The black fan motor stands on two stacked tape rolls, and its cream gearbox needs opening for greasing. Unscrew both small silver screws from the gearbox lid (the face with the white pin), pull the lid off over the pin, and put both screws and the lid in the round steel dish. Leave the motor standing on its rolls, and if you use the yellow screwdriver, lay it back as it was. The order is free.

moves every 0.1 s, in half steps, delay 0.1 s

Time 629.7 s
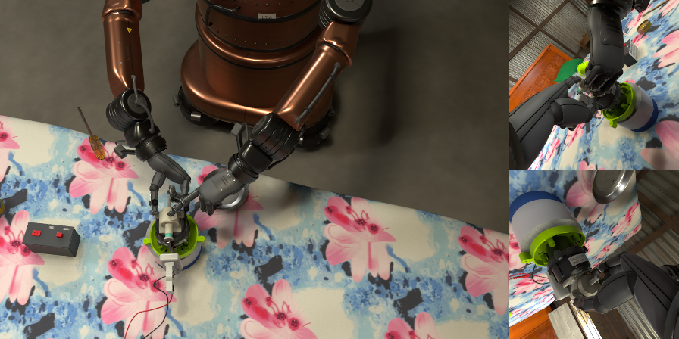C563 R462775367496525403590544508028t513511605i512567605m505536562r492534555e439732482 L479778370478596482580528553005t519440589i522379580m504466554r492468549e547726455

Ri500495500 Li501506507
Li501507507
Rt500509499i501493499m500500499r500500499 Li501505505
Rt500510499i501492499m500500498r500500497 Li501503503
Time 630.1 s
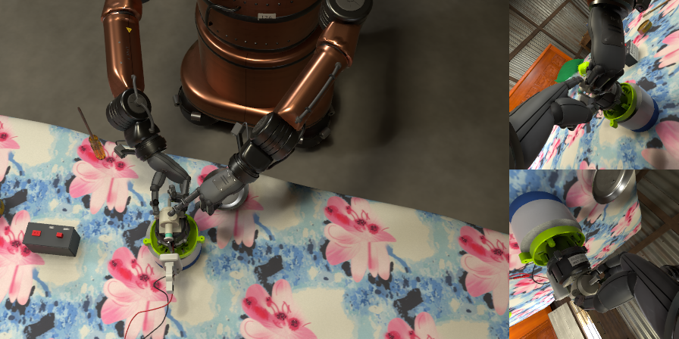C563 R462775367496525403590544508024t513513605i512563605m505536562r492534555e439732482 L479778370478596482580528553005t519440589i523379582m504466554r492468549e548726455

Rt500511498i501490498m500500497 Li500503502
Rt500512498i501489498m500500497
Rt501513498i502487498m500500497r500500498 Li499504503
Rt501514497i502486497m500500497r500500498 Li498504505
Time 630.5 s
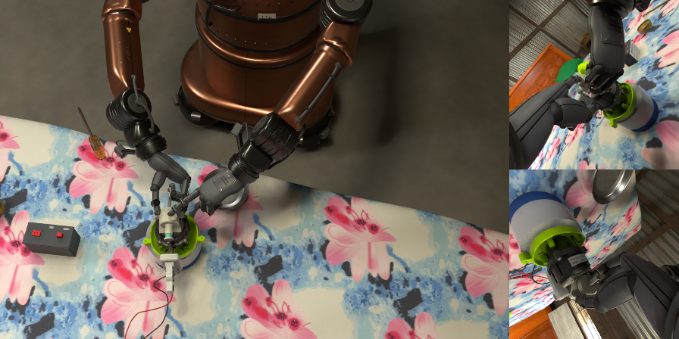C563 R462775367496525403590544508021t513515604i512562605m505536558r492534552e439732482 L479778370478596482580528553005t519440589i523379580m504466554r492468549e547726455

Rt501514497i502485497r500500498 Li498505506
hold
Rt501515497m500501498r500501498 L502504500i500505506
Rt502516497i502485497 Li501505506
Rt502518496i502484496r500501498 Li502505506
Rm500501498 Li502506507
Rt501516497i501486497r500501498
R500500500t501514497i501488497 Li501507507
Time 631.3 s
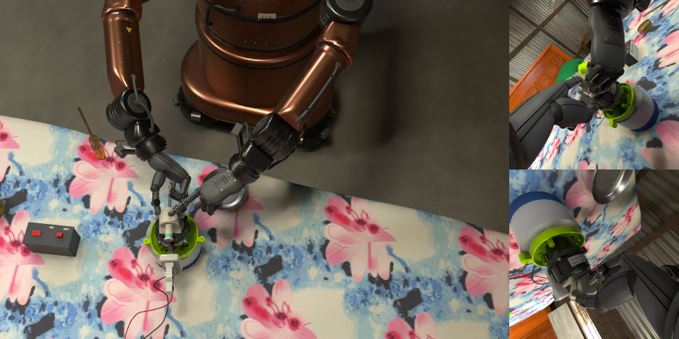C563 R462775367496525403590544508021t513516604i513561605m505538554r492535548e439732482 L479778370478596482580528553005t519440589i523379581m504466554r492468549e547726455

Rt501513498i501488498
Rt501512498i502490498 Li500504504
R500500502t501511498 Li499504503
Rt501509499i501492499 Li499503502
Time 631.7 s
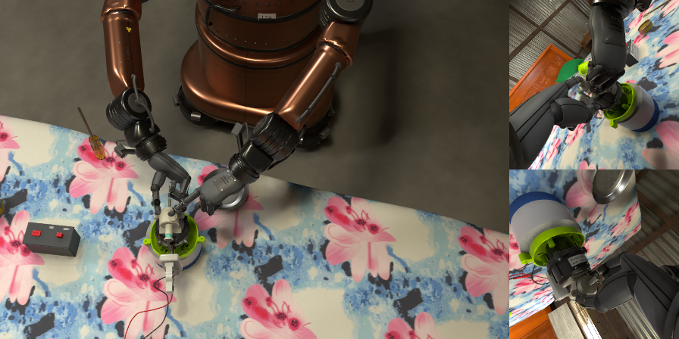C563 R462775367496525403590544508021t513516604i513561605m505538553r492536547e439732482 L479778370478596482580529553005t519440589i523379581m504466554r492468549e548726455

R498500502 L500504500i498504503
R500498502 Li498504504
R500498502t501507499i501493499r500500501 Li498504505
R500500502t500505499i500495499m500499501 L502504502i499505506
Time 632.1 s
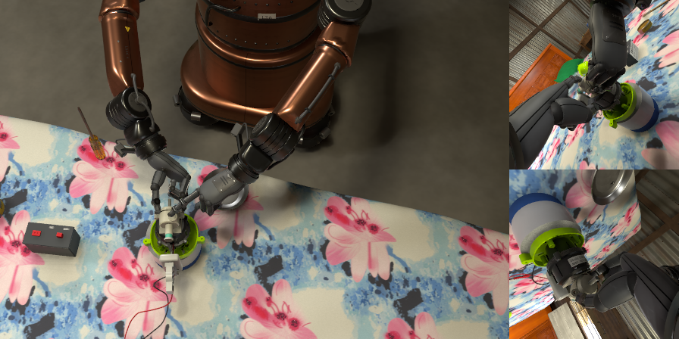C563 R462775367496525403590544508021t513516605i512561606m505538553r492536547e437732483 L479778370478596482580528553005t519440589i522379580m504466554r492468549e547726455

R500500502t500504499i500496499m500499502r500499502
Rt500503499i500497499m500499503r500499503 L502504500i500505506
Rm500499503r500499503 Li501505506
Rt500508499i501492499 Li501505506
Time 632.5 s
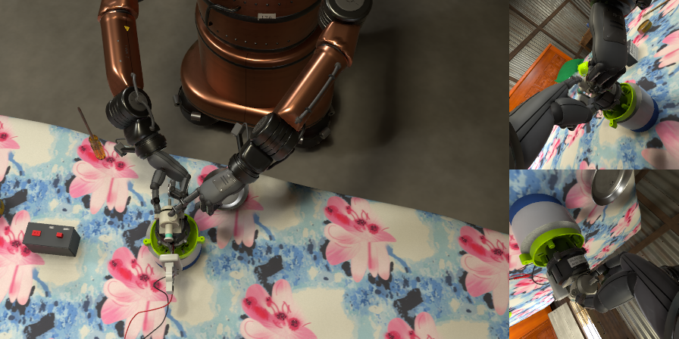C563 R462775368496525403590544508021t513516604i512562605m505537555r492535550e437732483 L479778370478596482580528553005t519440589i522379581m504466554r492468549e547726455

Rt501512498i502488498m500501500r500500499 Li501505506
Rt500508499i501492499m500501498 Li501506506
Li500506506
R500500502t500507499r500501499 Li500506506
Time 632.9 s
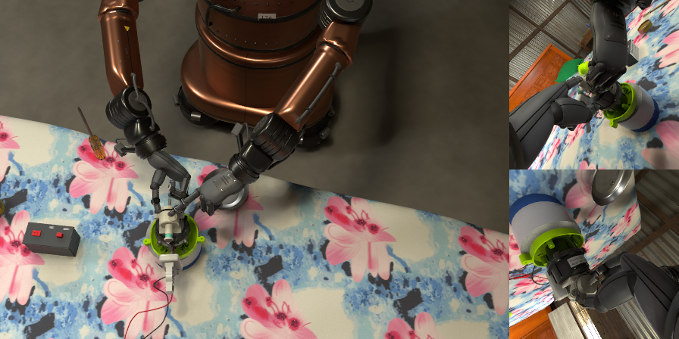C563 R462775368496525403590544508020t513516604i512561605m505537555r492535549e437732483 L479778370478596482580528553005t519440589i523379582m504466554r492468549e547726455

Ri501493499 Li499506506
hold
R500500502t500506500 Li498505505
R500500504i501494499
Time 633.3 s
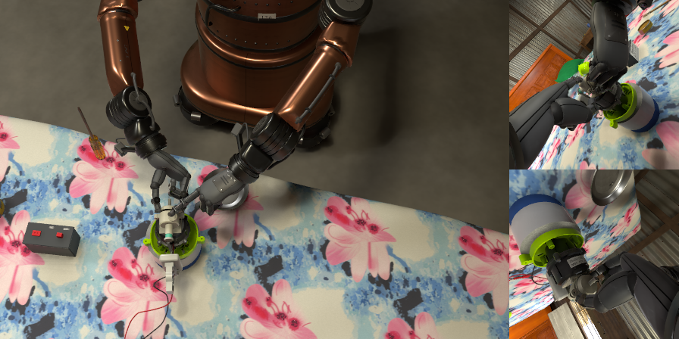C563 R462775368496525403590544508020t513516604i512561605m506537555r492536549e436732483 L479778370478596482580529553005t519440589i523380582m504466554r492468549e547726455

Rm500500501r500500501 L502504502
Rt500505499i501495499
Rm500500502r500499501 Li500504504
Rr500499501
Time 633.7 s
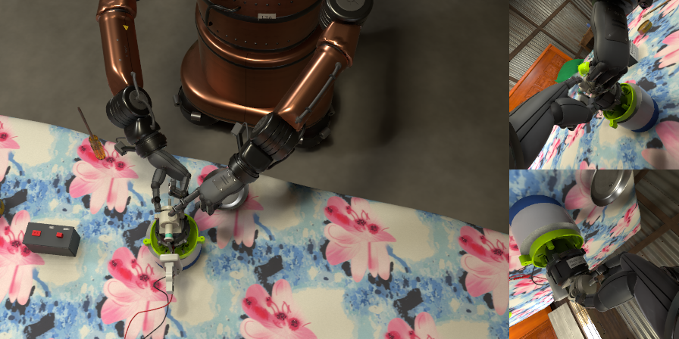C563 R462775368496525403590544508021t513516605i513561605m506537555r492536549e435732484 L479778370478596482580528553005t519440589i522380582m504466554r492468549e548726454

Li501504504
Ri500494499
Rt500507499i500493499 Li501504505
R500498500m500500499r500501499 Li501504505
R500498498i501493499
L500504500i500505506
R500500498t500506499i501494499
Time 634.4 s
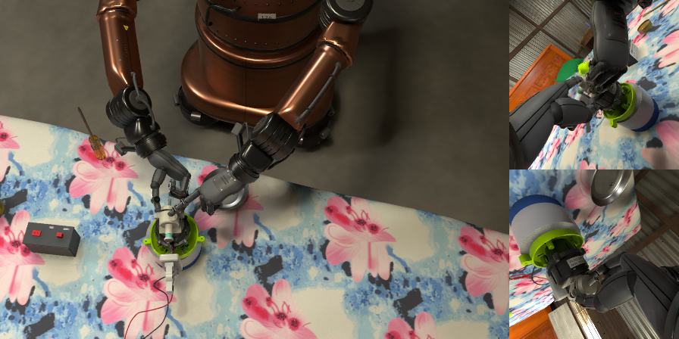C563 R462775368496525403590544508021t513516604i512561605m506537556r492535549e436732484 L479778370478596482580528553005t519440589i523379581m504466554r492468549e548726454

R500498496t500505499i501495499 Li499506506
R500498496r500499501 Li499501501
Rm500500501 Li499498496
R500500498t501507500i501493499
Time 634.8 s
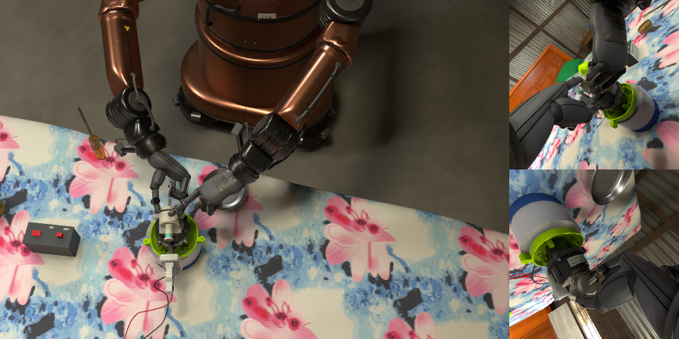C563 R462775367496525403590544508021t512516604i513561605m506537556r492535549e437732483 L479778370478596482580528553005t519440589i523380582m504466554r492468549e547726455

Rt501509499i501491498m500500499r500500499
Rm500500498r500501498 Li499502502
Li500504506
Rt501508499i501492499m500500498 L500502500i500505507
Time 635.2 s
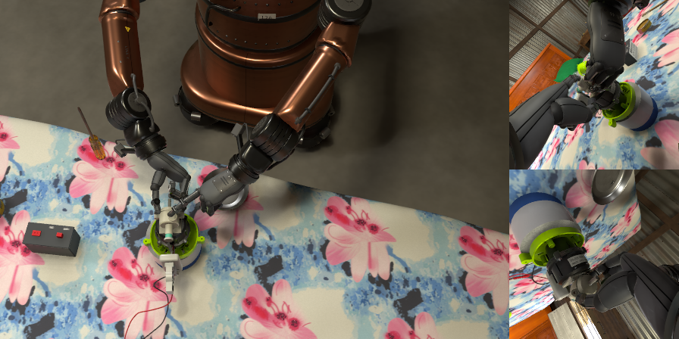C563 R462775367496525403590544508020t513516605i513561605m506537555r492535549e438732483 L479779370479596482580528553006t519440589i522377578m504466554r492468549e547726455

Rm500500499 Li501505507
Li501506507
Rt500507499i500493499 Li500508509
R500500498t500506499i500494499m500500501 Li500509509
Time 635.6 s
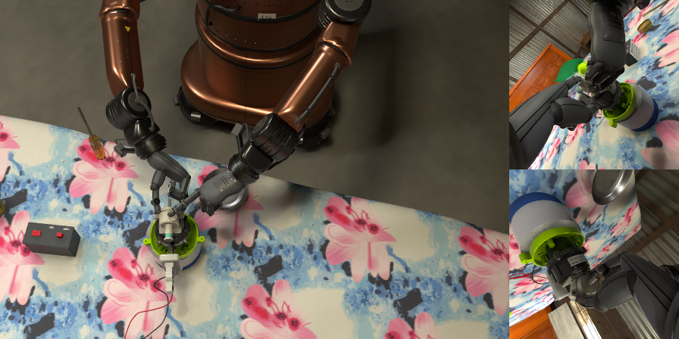C563 R462775367496525403590544508020t513516605i513561605m506537554r492536548e438732483 L479778370478596482580528553006t519440589i523378580m504466554r492468549e547726455

R500500498498502500500t500505499r500500501 Li499510509
R500500498498504500500i500495499m500500502 Li499508508
R500498498498504502500r500499502 L502506502i499508507
R500498498498504502500m500500502 Li499507507
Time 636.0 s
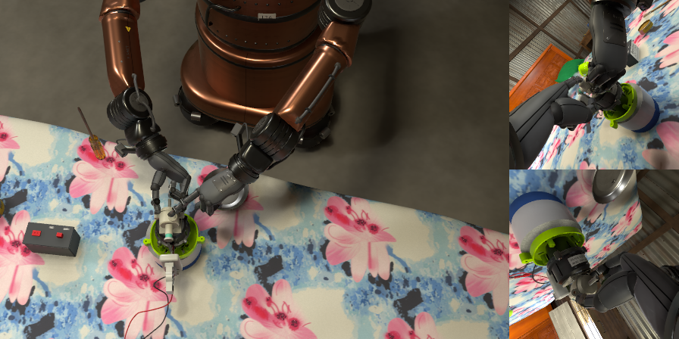C563 R462775367495524403590544506021t513516604i512561605m506537555r492536549e437732483 L479778370478596482580529553005t519440589i522380582m504466554r492468549e547726455

Rt500508499i501490498m500500501 Li500507506
Rt501511498i502487497m500500499r500501499 L502506502i500506506
Rt501513498i502485497m500500498r500501498 Li501505505
Ri502486497 Li501504505
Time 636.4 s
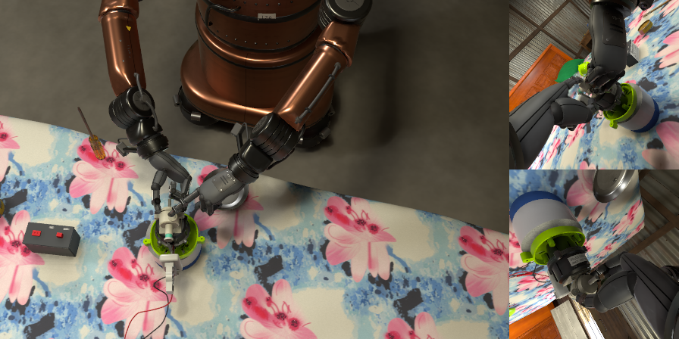C563 R462775367493524403589545504020t513517604i512561605m506537556r492535550e436732483 L479778370478596482580529553005t519440589i522380582m504466554r492468549e547726455

Rm500500498r500501498 Li502504505
Rt501511498i502487497 Li502505506
R500500498t500506499i501493499
Rt499500500i499500500m500500501r500499501 Li501506507
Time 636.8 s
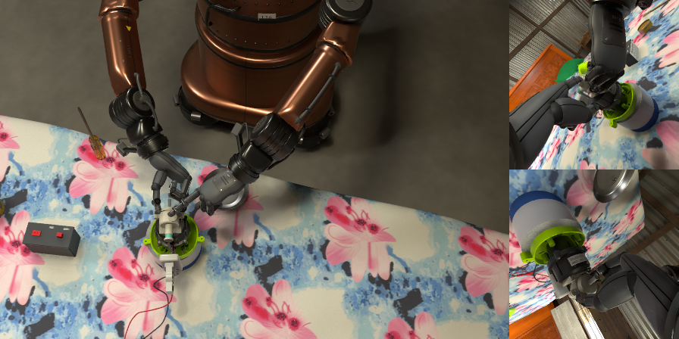C563 R462775367493524403589545504020t513517605i513561605m506537554r492536547e436732483 L479778370478596482580528553005t519440589i523379581m504466554r492468549e547726455

Rt500498500i500502500
Rt500496500i500504500 Li500503503
Rt500493500i500506500m500500502r500499502 Li500498497
Ri500506500m500499504r500499504 Li500495493
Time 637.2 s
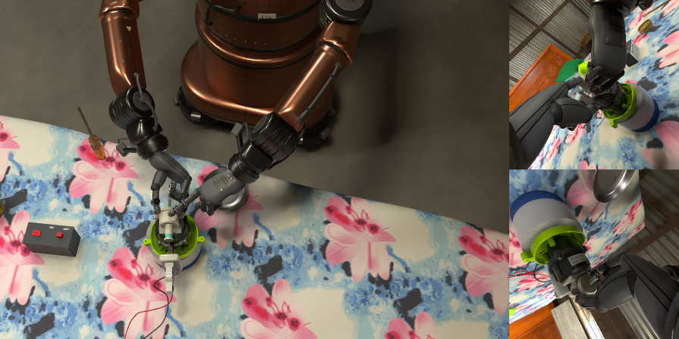C563 R462775367493524403589545504023t513515605i512564605m506537555r492535548e437732483 L479778370478596482580528553005t519440589i523379582m504466554r492468549e547726454

Rt500497500i500504500m500500505r500499505
Ri500501500m500500505r500499505 Li500495493
Rm500500504 L500498500i501496493
Ri500499500 L500500500i500501500
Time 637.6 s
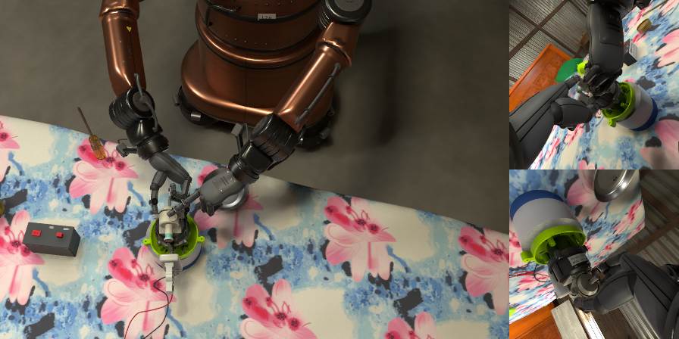C563 R462775367493524403589545504031t513510605i512569605m506537559r492534553e437732483 L479779370479596482580528553007t519440589i523375576m504466554r492468549e547726455

R501498506r500500501 Li500504505
R499496514
R500498522 L500502502i500501501
R502500524498498502500 Li500498497
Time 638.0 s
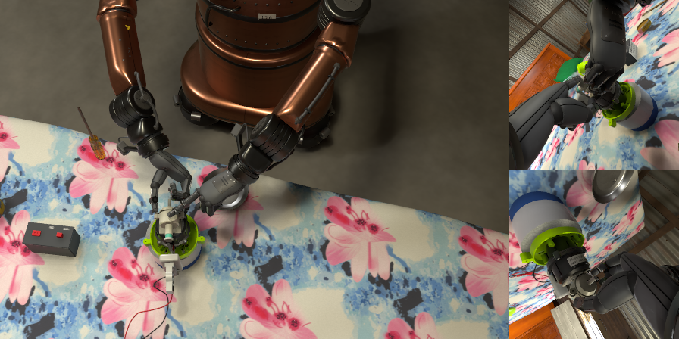C563 R462774368493524403589545504030t513510605i512569605m506537562r492534555e434732484 L479779370479596482580528553006t519440589i523377578m504466554r492468549e547726455

R506500522497494508500 Li501496493
R507500513495490516500 Li502496493
R509502505494486523500 L500502500i502496493
R508502501493484529500 Li502496493
